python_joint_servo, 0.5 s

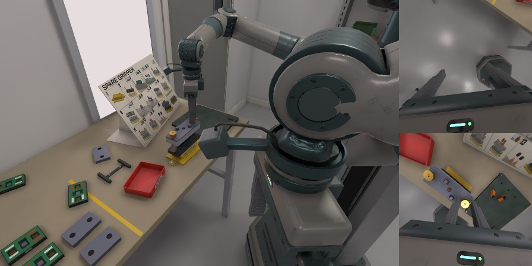R joints 109 37 -104 108 -77 83 72, 573 -169 137, 0 0 -100, -7 -100 0, 34. L joints -14 124 24 113 123 -83 32, 462 429 276, 0 0 -100, 0 -100 0, 128. Torso joints 604. Base. Camera 563 588 604, -2 -81 -59, -100 3 -1
right.servo_j([1.896, 0.640, -1.809, 1.879, -1.339, 1.456, 1.261])
right.gripper.move(0.034)
left.servo_j([-0.240, 2.172, 0.414, 1.971, 2.154, -1.451, 0.565])
left.gripper.move(0.128)
torso.move(0.604)
base.move(0.000, 0.000, 0.000)

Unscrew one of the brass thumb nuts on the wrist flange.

right.servo_j([1.961, 0.624, -1.904, 1.876, -1.298, 1.389, 2.426])
left.servo_j([-0.240, 2.172, 0.414, 1.972, 2.153, -1.450, 0.566])
